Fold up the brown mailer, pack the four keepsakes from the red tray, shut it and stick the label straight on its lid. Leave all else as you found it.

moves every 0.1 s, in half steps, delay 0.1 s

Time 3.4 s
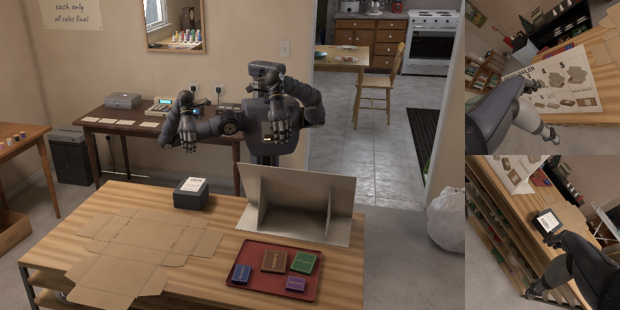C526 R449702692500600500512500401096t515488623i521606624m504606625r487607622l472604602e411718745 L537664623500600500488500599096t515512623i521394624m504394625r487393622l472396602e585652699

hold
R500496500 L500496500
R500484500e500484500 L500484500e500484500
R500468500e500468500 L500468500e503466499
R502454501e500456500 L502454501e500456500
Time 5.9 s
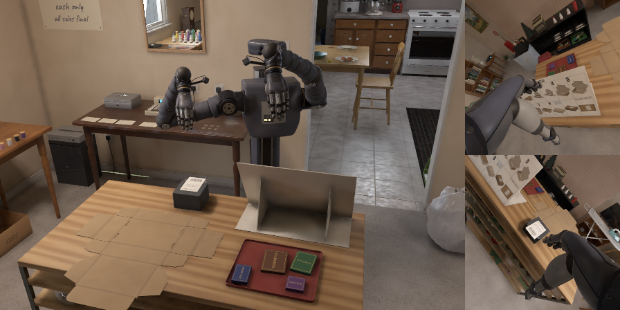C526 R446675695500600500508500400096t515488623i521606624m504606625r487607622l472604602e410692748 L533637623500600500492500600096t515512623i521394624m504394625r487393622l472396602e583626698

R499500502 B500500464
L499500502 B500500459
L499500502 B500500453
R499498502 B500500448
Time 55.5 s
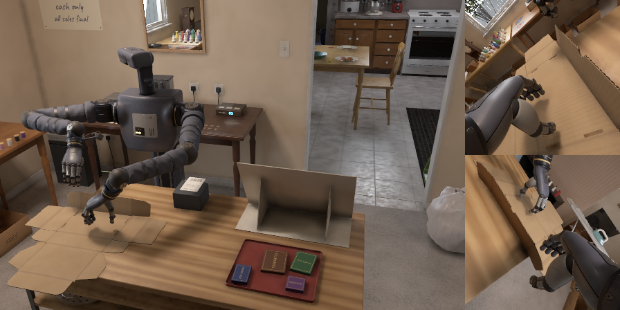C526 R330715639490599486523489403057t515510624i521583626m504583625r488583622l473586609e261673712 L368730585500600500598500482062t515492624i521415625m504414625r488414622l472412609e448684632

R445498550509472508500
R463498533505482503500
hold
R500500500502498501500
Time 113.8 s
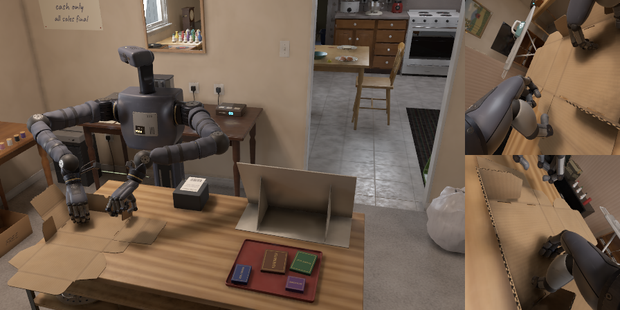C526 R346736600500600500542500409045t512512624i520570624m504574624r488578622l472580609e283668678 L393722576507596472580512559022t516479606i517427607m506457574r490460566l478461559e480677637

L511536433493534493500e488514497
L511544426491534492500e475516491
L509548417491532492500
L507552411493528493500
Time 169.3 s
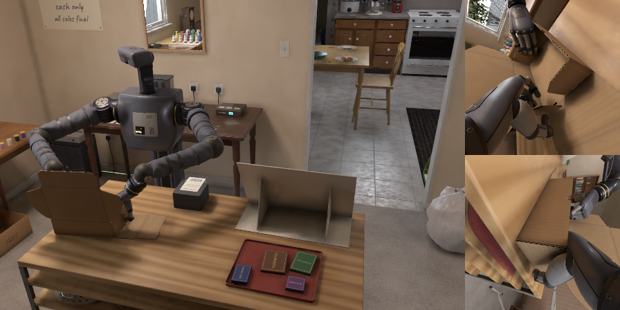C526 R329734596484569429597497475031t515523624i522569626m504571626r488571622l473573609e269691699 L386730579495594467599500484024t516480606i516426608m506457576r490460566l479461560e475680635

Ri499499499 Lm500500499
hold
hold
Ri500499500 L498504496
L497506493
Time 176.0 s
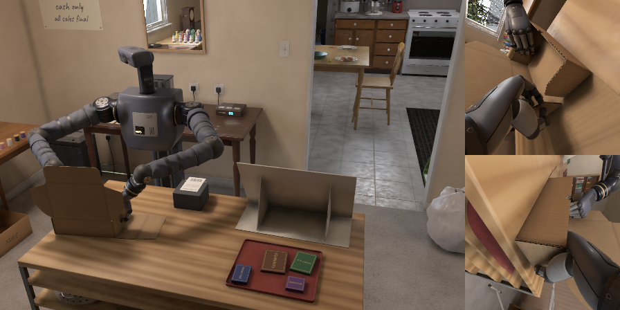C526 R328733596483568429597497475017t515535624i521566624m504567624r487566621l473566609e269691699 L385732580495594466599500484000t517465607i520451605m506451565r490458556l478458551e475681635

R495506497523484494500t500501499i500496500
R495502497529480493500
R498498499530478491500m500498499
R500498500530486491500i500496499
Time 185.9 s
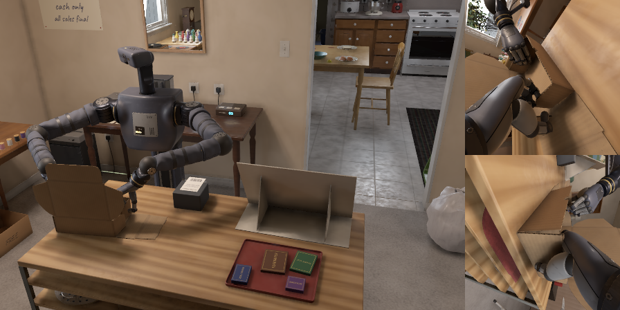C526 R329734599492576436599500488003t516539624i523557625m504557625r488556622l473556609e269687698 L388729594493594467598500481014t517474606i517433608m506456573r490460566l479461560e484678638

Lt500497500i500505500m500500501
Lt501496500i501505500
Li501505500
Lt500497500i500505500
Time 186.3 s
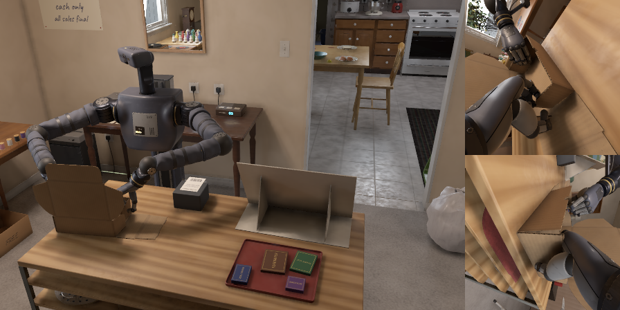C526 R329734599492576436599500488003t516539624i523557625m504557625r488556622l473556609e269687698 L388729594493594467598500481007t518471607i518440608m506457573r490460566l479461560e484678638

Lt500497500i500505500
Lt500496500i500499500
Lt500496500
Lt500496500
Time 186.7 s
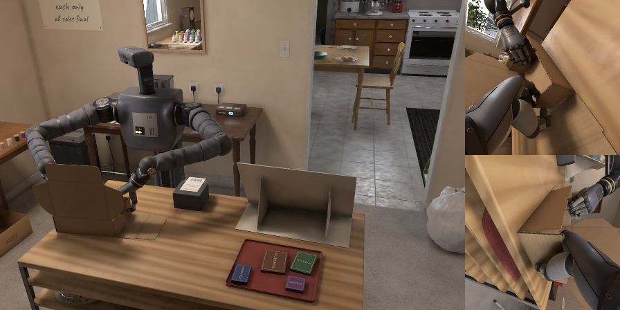C526 R329734599492576436599500488003t516539624i523557625m504557625r488556622l473556609e269687698 L388729594493594467598500481002t518466607i518442608m506457573r490460566l479461560e484678638

Lt500497500
Lt500497500
Lt500497500
hold
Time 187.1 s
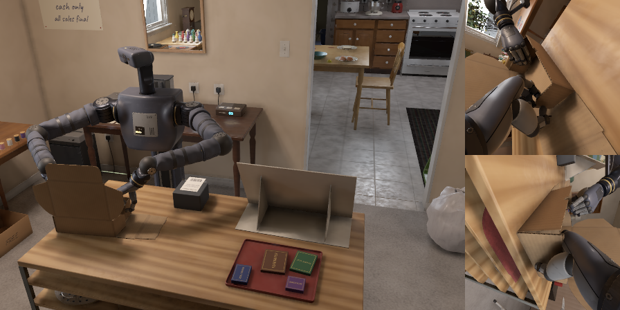C526 R329734599492576436599500488003t516539624i523557625m504557625r488556622l473556609e269687698 L388729594493594467598500481000t518462607i518440608m506457573r490460566l479461560e484678638

Lt500497500
Lt500496500
hold
Lt501497497i501505498m500499500r500500499l500500499
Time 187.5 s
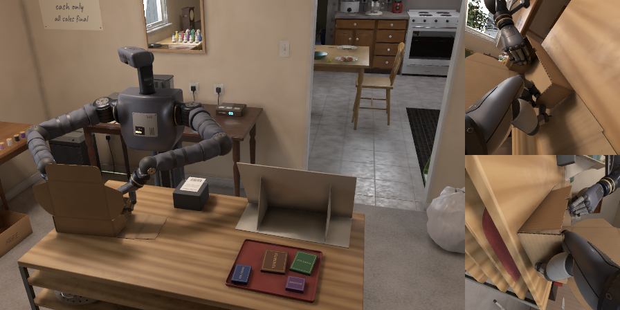C526 R329734599492576436599500488003t516539624i523557625m504557625r488556622l473556609e269687698 L388729594493594467598500481000t518458607i518440608m506457573r490460566l479461560e484678638

Lt501491493i502512494m500500498r500500497l500500498
Lt502486489i503516490m500500497l501500497
Lt502484489i503516490m500500497r500500497
Rt503532484i497482492 Li504517490m500500497r500500497l501499497
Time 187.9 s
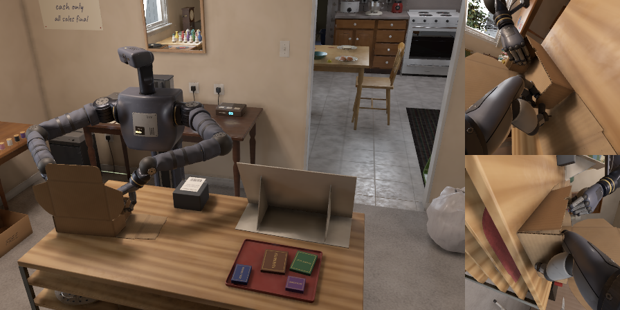C526 R329734599492576436599500488003t516539624i523557625m504557625r488556622l473556609e269687698 L388729594493594467598500480000t518457605i519443607m506456571r490460563l479461557e484678638

Lm500500497r500500497
L498506499t503483488m500500497r500500497l500500498
L498510496m500500497r500500497l500500498
L497514493
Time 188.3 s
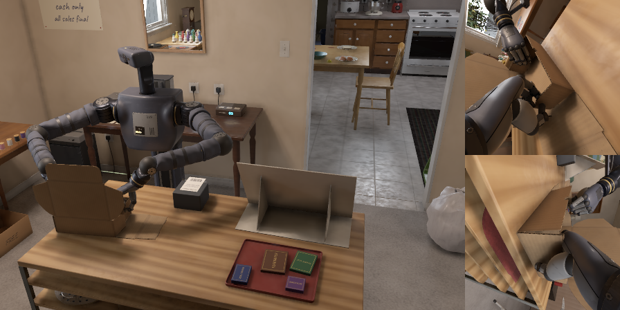C526 R329734599492576435599500488003t516539624i523557625m504557625r488556622l473556609e269687698 L388729594493594467598500480000t518457606i519443608m506456567r490460560l479460554e484678638

L497516491i504516489m500500497r500499498l500499498
L497518491
L497518491
L497518493m500499499r499499499l500499499
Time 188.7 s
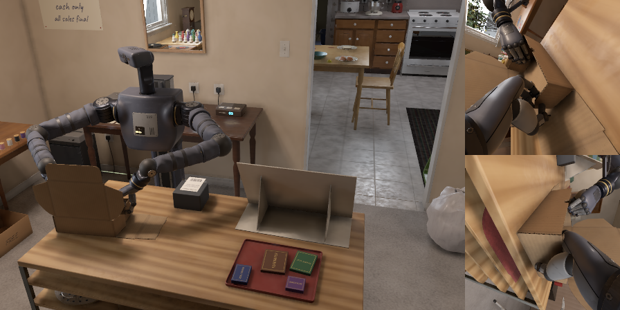C526 R329734599492576435599500488003t516539624i523557625m504557625r488556622l473556609e269687698 L388731592493594467598500480000t518457606i519443607m506456563r491459557l479459552e483679638

L497516493
hold
Lt503484489r500499499
L500516493
R496516499
R496520499
R496526499
R496530499
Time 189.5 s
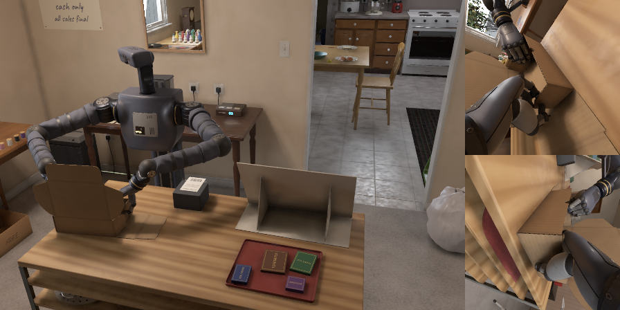C526 R329734599492576435599500488003t516539624i523557625m504557625r488556622l473556609e269687698 L387731592493594467598501480000t518458605i519443607m506455563r490458556l478458551e482680638

R496534499
Rt504533483i497483493r500496498l500498499
hold
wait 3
Rt502518493i499491497m500495498r500498499l500499500
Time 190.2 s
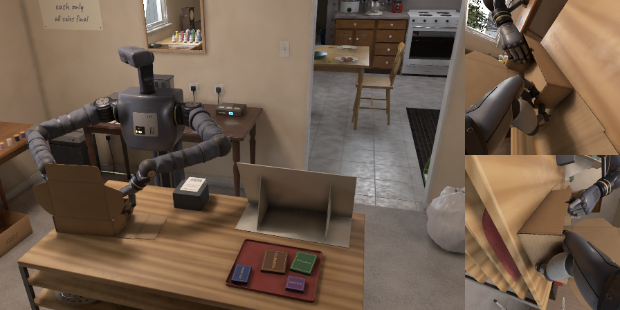C526 R329734599492576436599500488003t515538624i522557625m504557625r487557621l472556609e269688698 L387731592493594467598501480000t518458605i519443607m506455563r490458556l478458551e482680638

Rt501500500i500499500m500499500r500499500l501500500
Rt500499500i500501500m500501500r500501500l500502500
Rt500498500i500503500m500503500r500503500l500502500
Rt500498500i500504500m500504500r500505500l500504500
Rt501492500i500508500m500508500r500508500l501507500
Rt501490500r500508500l501508500
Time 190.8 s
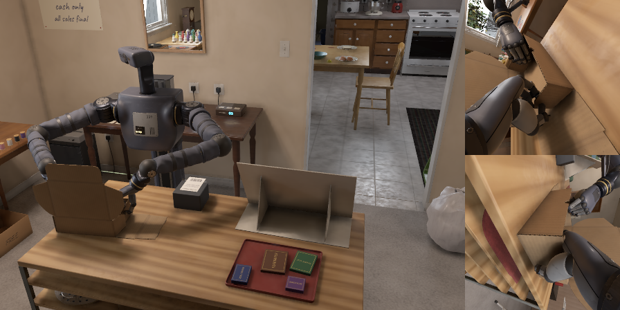C526 R329734599492577436599499487010t515534624i522560625m504560625r487560621l472559609e269688698 L387731592493594467598501480000t518458605i519443607m506455563r490458556l478458551e482680638

Rt500493500i499504500r500505500l500508500
Rt500498500
hold
hold
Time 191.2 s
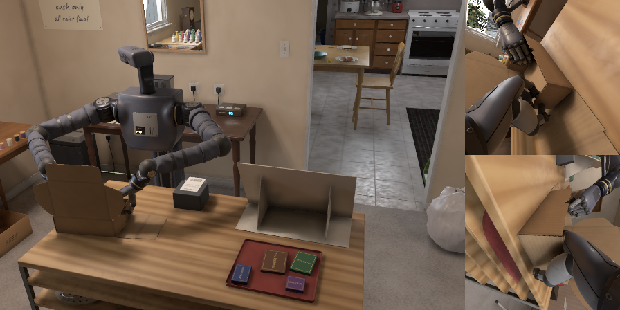C526 R329734599492577437599499487025t515526624i521566625m503566625r487567622l473568609e269688698 L387731592493594467598501480000t518458605i519443607m506455563r490458556l478458551e482680638

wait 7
R492528497t500506500i500495500m501495500r500495500l500495500
R492524497
R492516497t500506500i500494500m500495500r500495500l500495500
R492508497t500505500i500494500m500495500r500495500l500495500
R492504497t500505500i500494500m500495500r500495500l500495500
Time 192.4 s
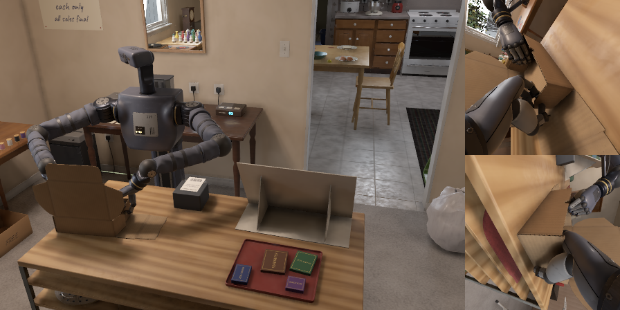C526 R329734599492577437599500487014t515532625i521561626m504561625r487562622l472564609e269688698 L387731592493594467598501480000t518458605i519443607m506455563r490458556l478458551e482680638

R495500497t500505500i500499500m500495500r500495500l500495500
R494500498496498492500t499505500m500500499r500495500l500495500
R492500497496498485500t500506498i499494498m500498499r500493500l500494500
R494506498496500488500t501518492i499487495m500494497r501496498
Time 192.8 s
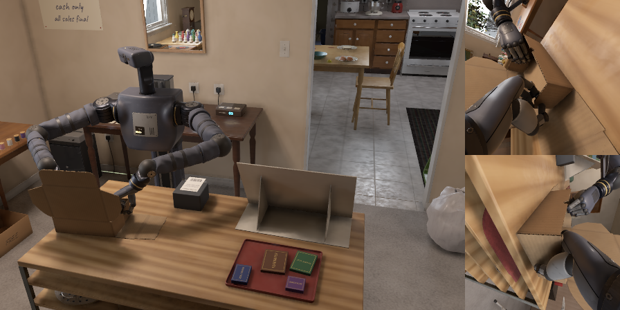C526 R328733599494576436599498488007t516536625i521559626m504558626r487557622l472558609e268688699 L387731592493594467598501480000t518458605i519443607m506455563r490458556l478458551e482680638

R495514497t503531485i499482493m500491496r501493497l501497499
R497520498t504535482i499483493m500491496r501493497l502496499e500502500
R497526498r501494498 Le498496499
R497528498m501493497l501496499
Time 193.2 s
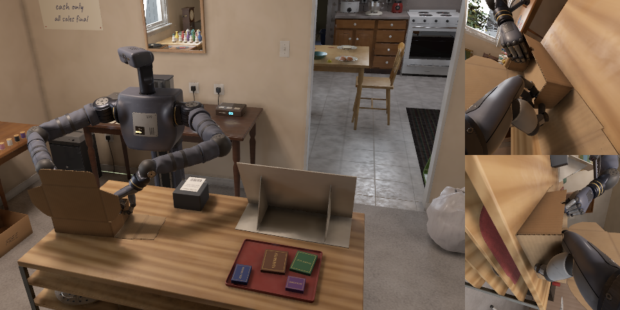C526 R328734599497575434599493488003t515537624i522555625m504556625r487556622l472556610e268689700 L387731592493594467598501480000t518458605i519443607m506455563r490458556l478458551e482680638

R497530498r501493497
Ri498483492m501492496r501494497
hold
R497530498
Lt502484490i504517488r500499500
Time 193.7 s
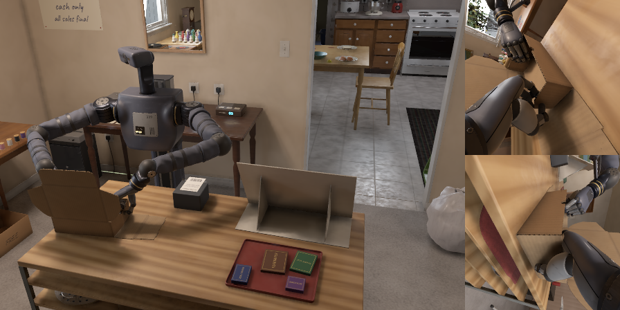C526 R328734599497575434599493488003t515537624i522555625m504555624r487556622l472556610e268689700 L387731592493594467598501481000t518458605i519443607m506455563r490457556l478458551e482679638

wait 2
Rt502518493i499491496m500496498r500497499l501498499
Rt500501500i500499500m500499500r500499500l500500501
Rt500499500i500502500m500502500r500502500l500502500
Rt500498500i500503500m500503500r500503500l500502500
Rt501497500i500504500m500504500r500504500l501500499
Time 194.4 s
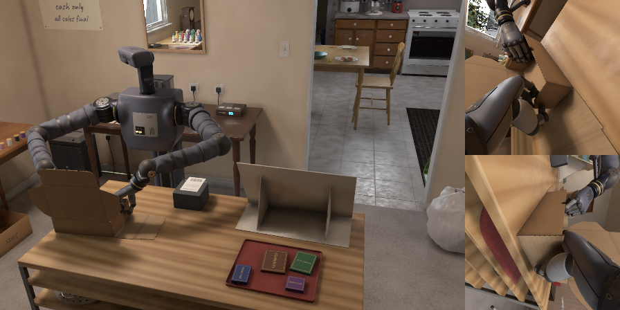C526 R328734599497576435599493488007t514534625i522556625m504557625r487557622l472557610e268689700 L387731592493594467598501481000t518458605i519443607m506455563r490457556l478458551e482679638

Rt501493499i500508500m500508500r500509500l500509499
Rt501489499i500511500m500511500r501508499l500511500
Rt500492500r500509499l500509500
Rt500496500i499505500l500508500
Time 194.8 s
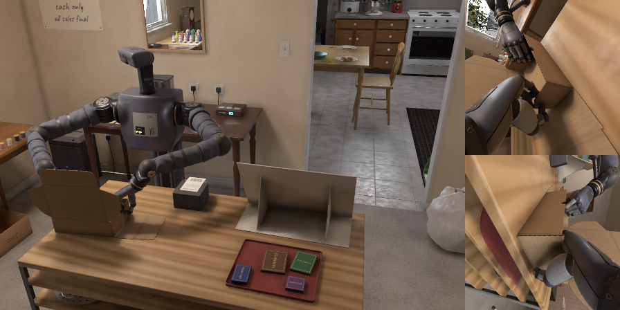C526 R328734599498576435599492487026t515525624i522566625m504567625r488566622l472567610e268689699 L387731592493594467598501481000t518458605i519443607m506455563r490457556l478458551e482679638

hold
Rt500501500
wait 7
R495532497
R497536498
hold
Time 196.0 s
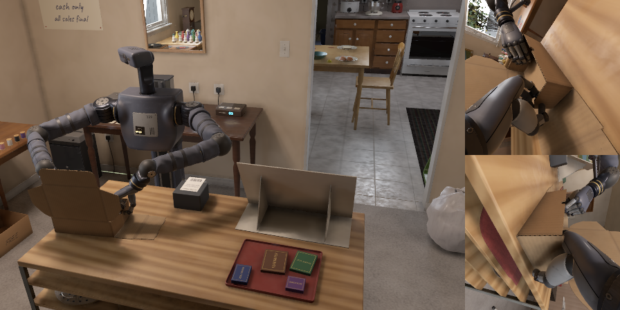C526 R328734599498576435599492487030t515524624i521569625m504570625r487570621l472573610e268689699 L387731592493594467598501481000t518458605i519443607m506455563r490457556l478458551e482679638

hold
hold
L499512497t501492496i502509495
L499508497t501500500i500501500
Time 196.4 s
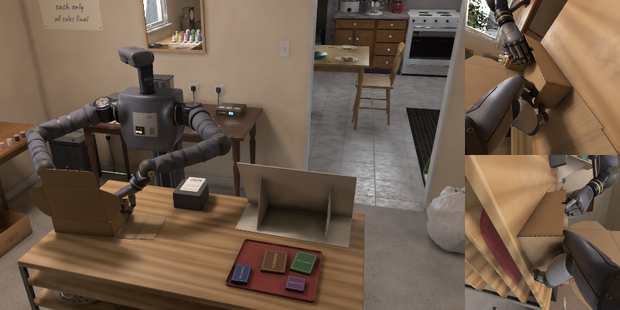C526 R329735599498577436599492487030t515524624i521569625m504570625r487570621l472573610e268689699 L387731592493594467598501481000t518458605i519443607m506455563r490457556l478458551e482679638

L499504497t500502500i500499500
L497502493t500503500i499497500
L493500474t500504500i500496500
L488500453t500510500i499492500m500501503r500501502l500501501
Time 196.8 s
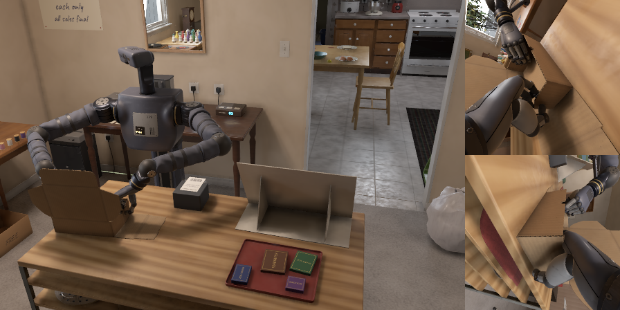C526 R329735599498577436599492487030t515524624i521569625m504570625r487570621l472573610e268689699 L387731592493594467598500480000t518460605i518441607m506455563r490457556l478458551e482679638

L486502442t499516501i498485500m500501507r500502504l500501504
L486502445t498516501m500502507r500501503l500501503
L489500462t498511501m500500506r500501506l501501505
Lm500500505
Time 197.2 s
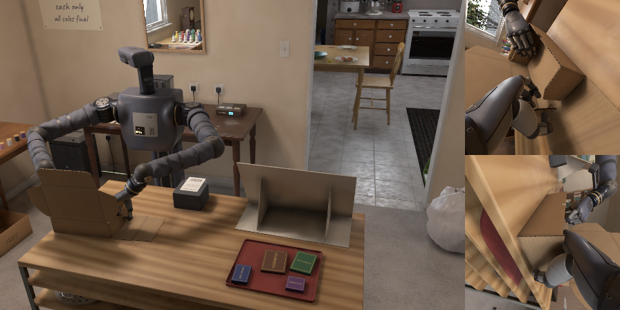C526 R329735599498577436599492487030t515524624i521569625m504570625r487570621l472573610e268689699 L385731581493594467598500480020t517477606i517427607m506457570r490459560l478460555e475680635

Lr500501505l501501504
Lr500500502l500500502
Lt501496500i501504501r500500502
Lt501495500l500500501
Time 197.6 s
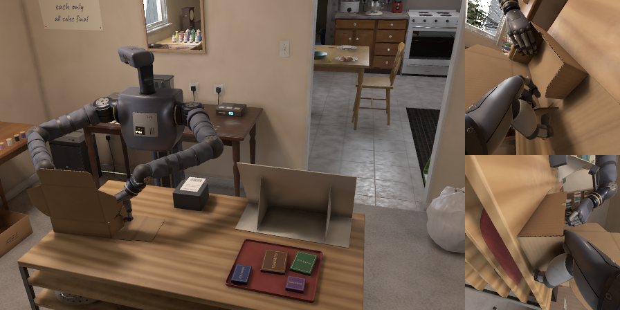C526 R329735599498577436599492487030t515524624i521569625m504570625r487570621l472573610e268689699 L385731581493594467598500480024t516480607i516426607m506457574r490460565l479461559e474680635

Li501505500
Lt500497500i500505500
Li500505500
Lt500498500i500505500
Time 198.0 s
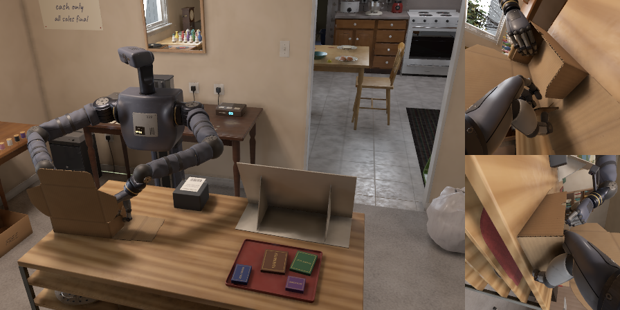C526 R329735599498577436599492487030t515524624i521569625m504570625r487570621l472573610e268689699 L385731581493594467598500480015t517475607i517433608m506457574r490460566l479461560e474680635

Lt501498500i501505500
Lt501497500i501505500
Lt500496500i500505500
Lt500496500i501505500
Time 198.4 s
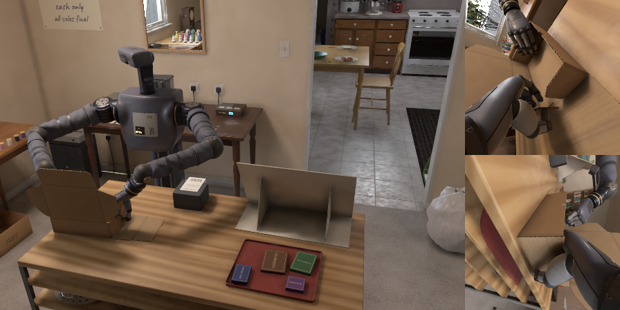C526 R329735599498577436599492487030t515524624i521569625m504570625r487570621l472573610e268689699 L385731581493594467598500480009t518472607i518439608m506457574r490460566l479461560e474680635

Lt500496500i501505500
Li501505500
Lt500502500i500505500
Lt500500499i500501499
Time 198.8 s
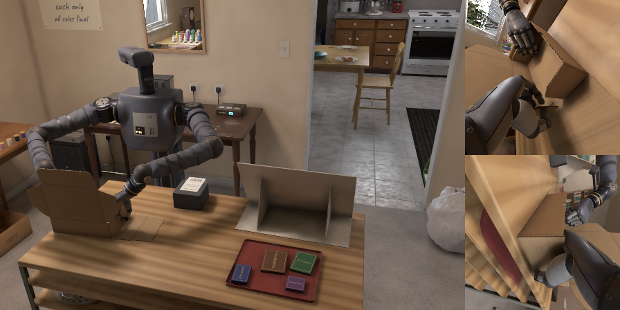C526 R329735599498577436599492487030t515524624i521569625m504570625r487570621l472573610e268689699 L385730581493594467598500480002t518468607i519445608m506457574r490460566l479461560e474680635

Lt501495497i501504497m500500499r500500498l500500499
L498504496t501487494i502509494m500500497r500500497l500500497
Lt502482490i503514490r500500497l501500497
Lt502483490m500500497r500500497l501499497
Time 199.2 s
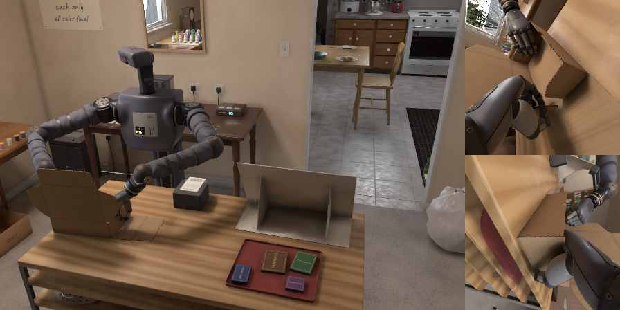C526 R329735599498577436599492487030t515524624i521569625m504570625r487570621l472573610e268689699 L385731581493594467598500480000t518466606i520451605m506455573r490460564l479461558e474680635

Lt502481489i503513491m500500497r500500497
Lm500500497r500500497l500500498
Li503514491m500500497r500500497l500500498
Lm500500497l500500498
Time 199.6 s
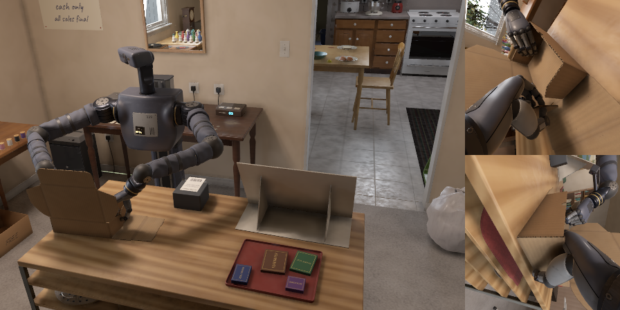C526 R329735599498577436599492487030t515524624i521569625m504570625r487570621l472573610e268689699 L385731581493594467598500480000t517465606i520450605m506454571r490460561l479460555e474680635

Lm500500497r500499497l500499498
hold
L499508497t503481488m500500497l500499498
L497512501r499499498
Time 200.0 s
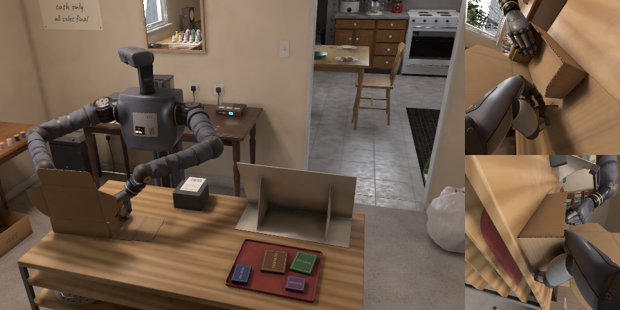C526 R329735599498577436599492487030t515524624i521569625m504570625r487570621l472573610e268689699 L385730581493594467598500480000t517465606i520450606m506453569r491459558l479459552e474680635

L498516503
L497520505m500501498r499499499l500499499
R496530499 L498522503
L499522502
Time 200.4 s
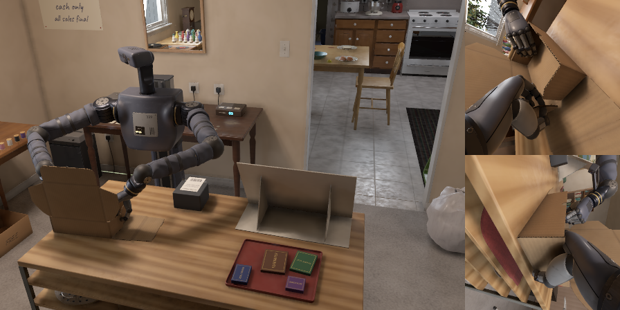C526 R329735599498577436599492487030t515524624i521569625m504570625r487570621l472573610e268689699 L384732582493594466598500480000t517465606i520450606m506453565r490458556l478458551e475681635

Lm500501499r500499500
hold
hold
Rt500492500i500508500m500508500r500507500l500507500 L499510497t501490495i501508496
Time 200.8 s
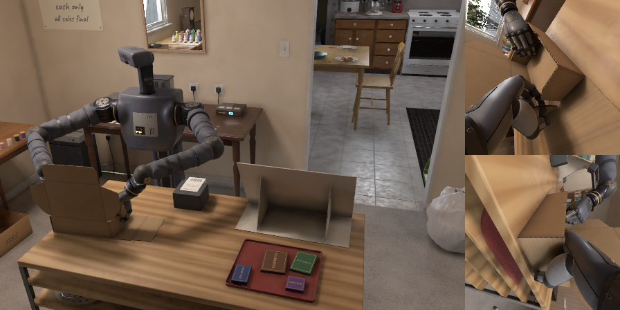C526 R329735599498577436599492487030t515524624i521569625m504570625r487570621l472573610e268689699 L384732582493594466598500480000t517465606i520450606m507454564r490457556l478458551e475681635

L499504497t500500501i500501500m500500501
Rt500494500 L498502496t500502500i500499500
R496526499 L498500496t500503500i499497500
R494514498 L498486496t500504500i499496500
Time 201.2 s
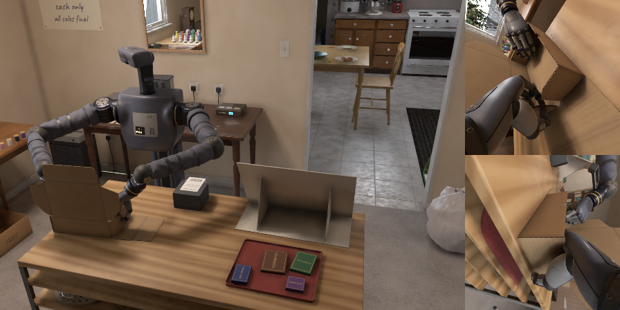C526 R329735599498577436599492487045t515517624i521577625m504577625r487577621l472580610e268689699 L385732582493594467598500480000t517467607i520450606m507454564r490457556l478458551e475681635

R493498500 L497468498t500507501i498489501m500500502r500501502l500501501e501478498
R491482496494502501500 L497450498t499513500i498483501m500501504r500500504l501503503e501470498
R492468494499504502500 L506446499500498500500t499509500i498483501m500503505r500501504l500501504e507468500
R496466495508504498500 L541472496507492500500m500502506r500503504l500501503
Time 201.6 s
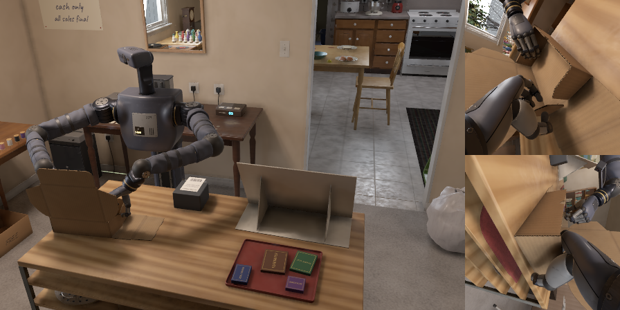C526 R327733598496577436599493486046t515516624i521577625m504577625r487577621l472580610e268688700 L384724582493594467598500480018t517478607i518435607m507455568r490458559l478460553e475678635

R499472497518502498500 L578506492513486499500t500500499m500501505r500502504l501501505
R501474496521502497500 L588530487517478499500r500502503
R501478496523502498500e512472474 L581544487522474500500r500500502l501500504
R498480499526502498500 L574548487522474500500r500500502l500500502
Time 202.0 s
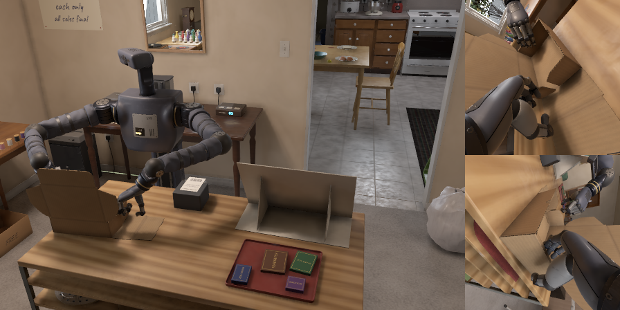C526 R327727598496584446598494483046t515516624i521577625m504577625r487577621l472580610e269685697 L400726580497597476600501493022t517479606i517427607m507456573r490461564l479461558e483677638

R497478501527500496500 L573548488520474499500m500500501
R499480502527500496500 L582540492520476499500r500499502
R501480498525500495500 L587526493516480501500
R501480498527502496500 L557514497509488501500
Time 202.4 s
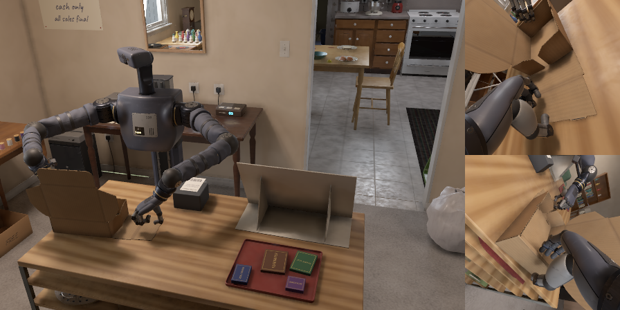C526 R326723599499593463598494482046t515516624i521577625m504577625r487577621l472580610e272680691 L416735578501600491599500511022t517479606i517427607m507456574r490460566l479461560e490680642

R500480500527502496500 L520504499
R499480504524500497500
R500480507522500496500
R502476508521500497500
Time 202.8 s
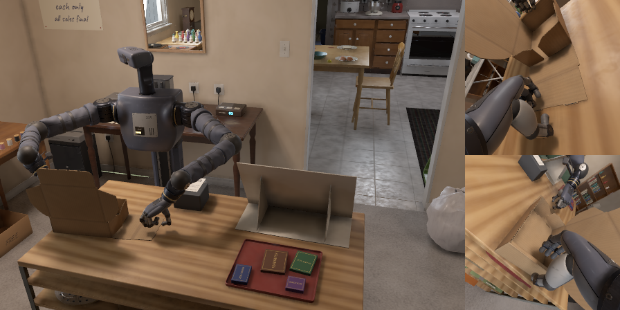C526 R327719600502598481598495481046t515516624i521577625m504577625r487577621l472580610e276678685 L421736578500600493599501515022t517479606i517427607m507456574r490460566l479461560e493681644

R506476506518502498500
R523482501514514497500
R538492494507526497500
R540500491503532499500e497484501
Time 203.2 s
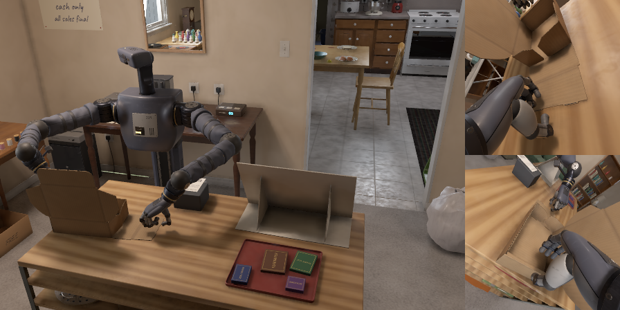C526 R330714601503600493596495473046t515516624i521577625m504577625r487577621l472580610e279675682 L421736578501600493599501515022t517479606i517427607m507456574r490460566l479461560e493681644

R533506493503534499500
R525510495503534499500
R518514495503534499500
R514516497503534499500
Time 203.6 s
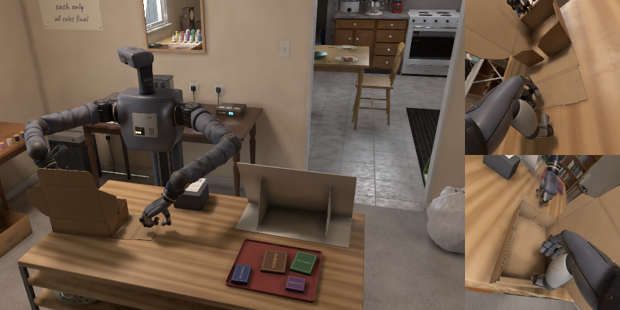C526 R336716599502600495587496450046t515516624i521577625m504577625r487577621l472580610e279672682 L421736578501600493599501515022t517479606i517427607m507456574r490460566l479461560e493681644

R513518499503534499500
R511520498503532499500
R511522498504532501500
R510528499504534501500
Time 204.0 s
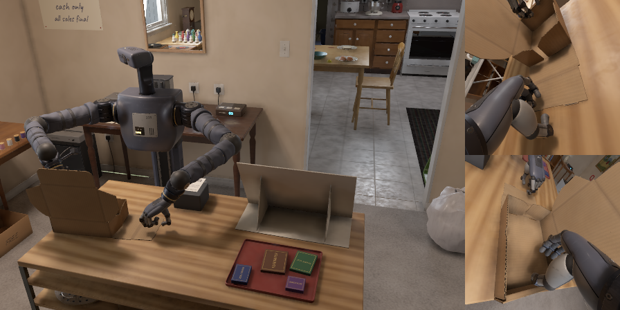C526 R339720599501600497572497431046t515516624i521577625m504577625r487577621l472580610e278671683 L421736578501600493599501515022t517479606i517427607m507456574r490460566l479461560e493681644

R511534498502534501500e505486496
R514542497502534501500e509492489 Le500494500
R519544496503532499500e514500486
R514532497503520499500e509504489 Le500494500
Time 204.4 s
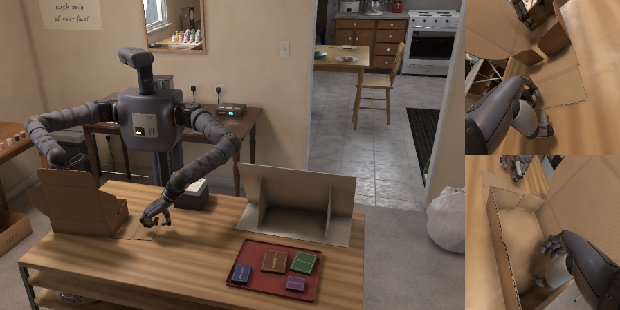C526 R342728598500600499552499415046t515516624i521577625m504577625r487577621l472580610e279669682 L421736578501600493599500515022t517479606i517427607m507456574r490460566l479461560e493681644

hold
hold
hold
hold
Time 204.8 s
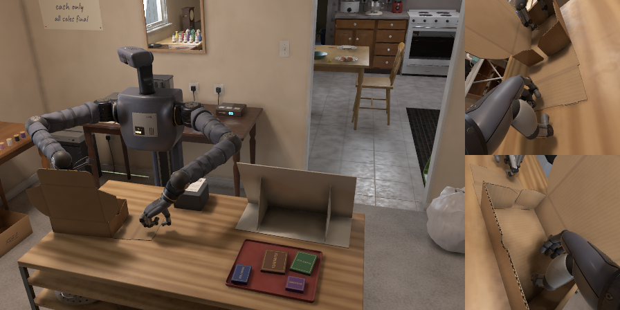C526 R343731598500600500547500412046t515516624i521577625m504577625r487577621l472580610e280670680 L421736578501600493599500515022t517479606i517427607m507456574r490460566l479461560e493681644

hold
R501498503 L502498501
L502496504
R501498503
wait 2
